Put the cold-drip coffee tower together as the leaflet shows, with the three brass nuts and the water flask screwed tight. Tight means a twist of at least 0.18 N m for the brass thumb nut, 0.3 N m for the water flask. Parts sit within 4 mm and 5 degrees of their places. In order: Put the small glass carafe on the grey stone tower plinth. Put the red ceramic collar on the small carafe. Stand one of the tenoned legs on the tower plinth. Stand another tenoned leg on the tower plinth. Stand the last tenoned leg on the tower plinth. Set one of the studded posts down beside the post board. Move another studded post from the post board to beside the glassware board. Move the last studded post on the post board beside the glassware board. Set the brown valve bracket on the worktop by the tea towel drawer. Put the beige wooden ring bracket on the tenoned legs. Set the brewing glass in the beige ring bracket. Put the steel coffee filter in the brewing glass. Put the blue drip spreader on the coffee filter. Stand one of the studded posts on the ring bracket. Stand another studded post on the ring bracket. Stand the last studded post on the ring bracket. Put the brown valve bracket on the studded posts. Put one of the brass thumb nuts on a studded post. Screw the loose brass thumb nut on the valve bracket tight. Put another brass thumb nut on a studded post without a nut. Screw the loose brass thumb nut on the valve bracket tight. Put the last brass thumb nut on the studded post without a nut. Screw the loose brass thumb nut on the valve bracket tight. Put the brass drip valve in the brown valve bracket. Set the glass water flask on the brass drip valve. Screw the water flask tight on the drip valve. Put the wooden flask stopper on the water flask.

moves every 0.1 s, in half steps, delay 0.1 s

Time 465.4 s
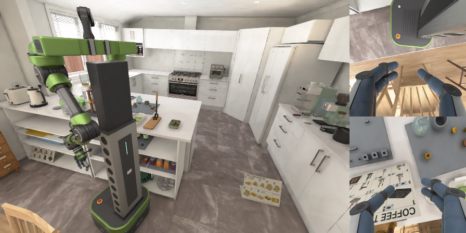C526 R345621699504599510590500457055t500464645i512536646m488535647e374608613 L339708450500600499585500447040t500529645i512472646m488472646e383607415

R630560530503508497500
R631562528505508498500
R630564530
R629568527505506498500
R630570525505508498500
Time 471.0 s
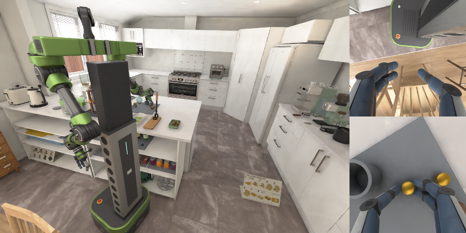C526 R426685716515596522581500441021t500480645i512519646m488517647e408606614 L340708450500600499585500447040t500529645i512472646m488472646e384607416

Rt500506498i500497499m500494498
Rt500518493i500490496m500485495
R499494497t500524490i500485494m500481493
R501480496
R501462496t500520491i500485494
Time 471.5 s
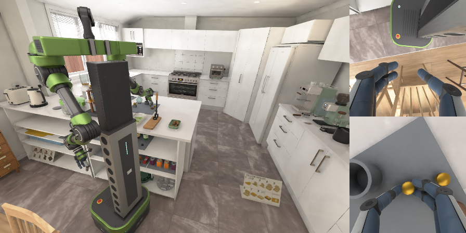C526 R426685716515596522581500441017t500482644i512517646m488516646e408606614 L340708450500600499585500447040t500529645i512472646m488472646e384607416

R501450496
R500446496
R500460496t500523490i500482493m500479492
Rt500525488i500480492m500477490
Rt500528485i500477490m500475488
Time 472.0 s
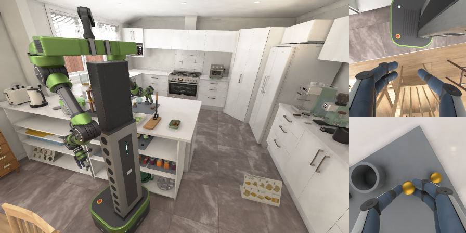C526 R426677715515596522581500441017t500483644i512517646m488516646e407609611 L340708450500600499585500447040t500529645i512472646m488472646e384607416

R499496497
Rt500527486
hold
R496494494
R480478479498496499500
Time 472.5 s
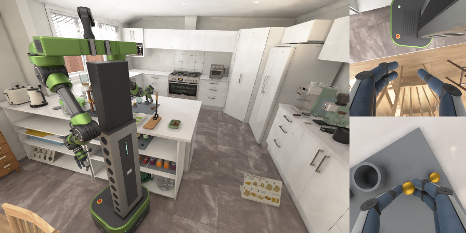C526 R426676715515596522581500441016t500483644i512517646m488515646e407609611 L340708450500600499585500447040t500529645i512472646m488472646e384607416

R460458459498490499500
R436446434498486499500
R419442416498482499500
R407444403498480499500
R402448399498478499500
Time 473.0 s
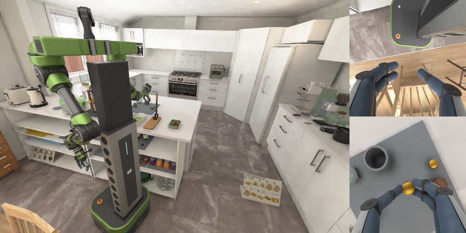C526 R416669706514597522585500447016t500483644i512517646m488515646e402617602 L340708450500600499585500447040t500529645i512472646m488472646e384607416

R399450398497478501500
R396452399497478501500
R392450397497478501500
R388450396497478501500
R388450396497478501500
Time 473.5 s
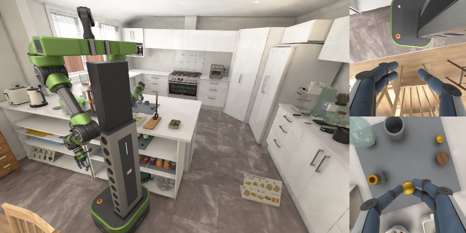C526 R396659687511597523592499460016t500483644i512517646m488515646e394627586 L339708450500600499585500447040t500529645i512472646m488472646e383607415

R388452398497480501500
R386454401498480499500
R386456403498480499500
R385456405499478502500
R384454407499478502500
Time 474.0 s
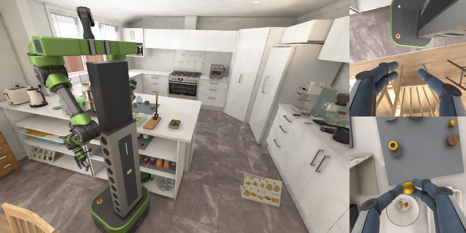C526 R374650668508597524596498473016t500483644i512517646m488515646e388632573 L339708450500600499585500447040t500529645i512472646m488472646e383607415

R384454407499478502500
R384454407497478501500
R382454406497480501500
R381456410497480501500t500526487i500477489m500474487
R379458414497480501500
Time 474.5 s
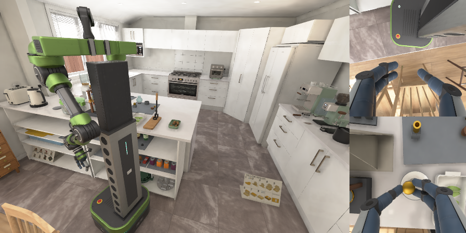C526 R352641650505597525599499487016t500483644i512517646m488515646e385634564 L339708450500600499585500447040t500529645i512472646m488472646e383607415

R380460418497478501500
R376458421499478502500
R375454425500478500500
R372450426499478502500
R372448428497478501500
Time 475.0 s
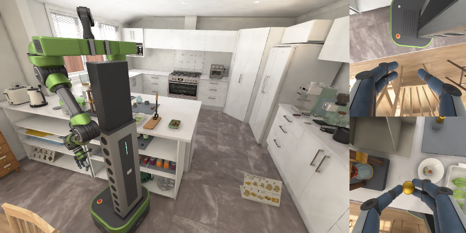C526 R328633635501597525600498501016t500483644i512517646m488515646e380633564 L339708450500600499585500447040t500529645i512472646m488472646e383607415

R370452431497476501500
R367454434498476499500
R365456440500474500500
R365456445499474502500
R361458454499474502500
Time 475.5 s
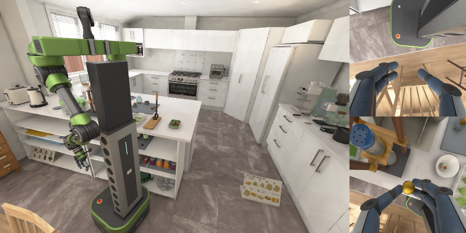C526 R302624623498597524599498517016t500483644i512517646m488515646e367630569 L339708450500600499585500447040t500529645i512472646m488472646e383607415

R359458459497472501500
R358458468497470501500
R356456473499468502500
R356456484499466502500
R356456495499464502500
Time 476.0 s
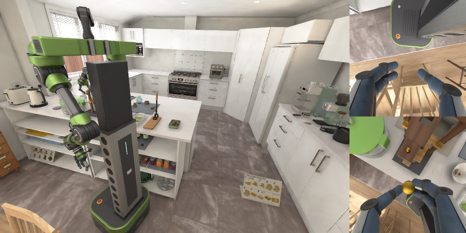C526 R274617616494597522593498536016t500483644i512517646m488515646e349622575 L339708450500600499585500447040t500529645i512472646m488472646e383607415

R356456505499462502500
R357458514499460502500
R360460522499458502500
R368464530499458502500t500526488
R388468533501460503500
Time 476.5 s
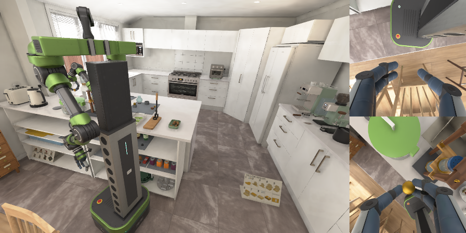C526 R245609618489597519581498559016t500483644i512517646m488515646e329606582 L339708450500600500585500447040t500529645i512472646m488472646e383607415

R410474531501466503500
R444482523
R471490514499488502500
hold
Rt500521492i500481492m500479490
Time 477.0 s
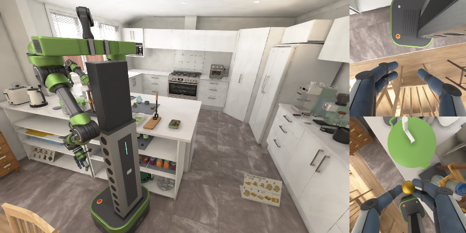C526 R230605623485597517569498572016t500483644i512517646m488514646e318590588 L339708450500600500585500447040t500529645i512472646m488472646e384607415

Rt500517494i500483493m500481492
R504498500501500503500
Rt500519493m500482492
hold
R503498499500500500500
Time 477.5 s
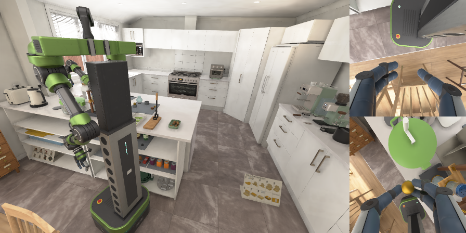C526 R230605623484597517569499572017t500481645i512516646m488514646e318590588 L339708450500600500585500447040t500529645i512472646m488472646e384607415

hold
hold
B499500499
B491497492
R503496499 B476491479
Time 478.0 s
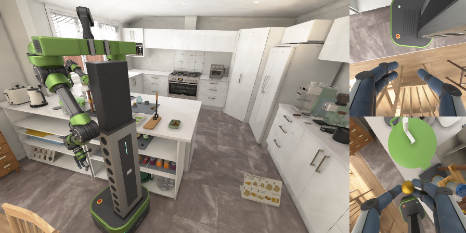C526 R231605623484597517569499572017t500481645i512516646m488514646e318590588 L339708450500600499585500447040t500529645i512472646m488472646e384607415

B462487466
B455485459
Rt500521491m500482491 B456485461
Rt500524489i500481492m500479490 B466488470
Rt500528486i500478490m500476488 B483494485
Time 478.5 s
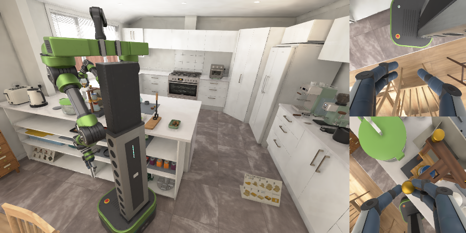C526 R270604634486597519577499563016t500481645i512516646m488514646e348590589 L356708449499600500578500437040t500529645i512472646m488472646e393607410

hold
Rt500525488i500480491m500478489
Rt500520492i500484493m500482491
Rt500519493i500484494m500483492
hold
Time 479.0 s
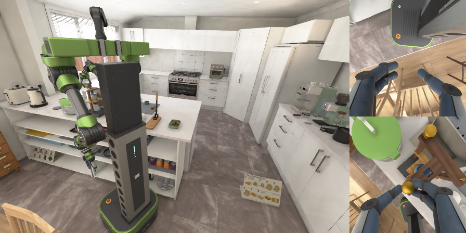C526 R270606636487597518578498562016t500482645i512516646m488514646e354589589 L354708449501600499577499436040t500529645i512472646m488472646e395607409

Rt500519492
hold
Rt500521491i500484493m500482491
Rt500524489i500481492m500480490
Rt500527487i500479491m500477489
